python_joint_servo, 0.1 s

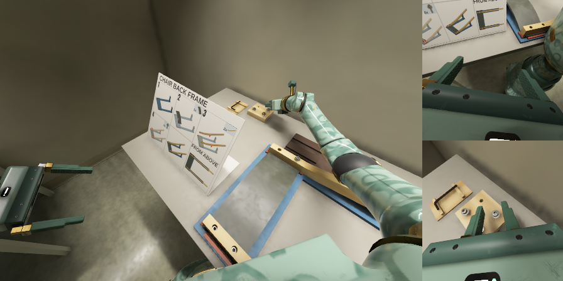R joints 47 40 -16 65 -149 51 -17, 706 -485 72, 81 -4 -59, -4 -100 0, 34. L joints 3 58 15 127 -100 95 -87, 368 251 172, 11 -79 -61, -99 -6 -11, 110. Torso joints 279. Base. Head -14 49. Camera 166 -19 511, 64 -16 -75, -25 -97 0
right.servo_j([0.814, 0.691, -0.273, 1.131, -2.608, 0.885, -0.297])
right.gripper.move(0.034)
left.servo_j([0.045, 1.020, 0.253, 2.222, -1.742, 1.655, -1.517])
left.gripper.move(0.110)
torso.move(0.279)
base.move(0.000, 0.000, 0.000)
head.move(-0.248, 0.851)

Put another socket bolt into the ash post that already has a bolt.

right.servo_j([0.821, 0.675, -0.274, 1.091, -2.593, 0.857, -0.316])
left.servo_j([0.046, 1.020, 0.251, 2.221, -1.742, 1.655, -1.517])
head.move(-0.249, 0.851)
